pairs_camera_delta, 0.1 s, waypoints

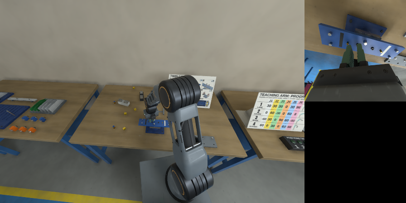R -9 133 767, 0 70 72, 92 -27 27, 13. Base. Head -10 46. Camera 764, 0 -69 -72

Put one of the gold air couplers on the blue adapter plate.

position x=-38 y=-11 z=-10 rotation rx=-0.1 ry=+0.1 rz=+0.1 | base forward=+0 left=+0 turn_left=+0.0 | head pan=+0.1 tilt=+0.0
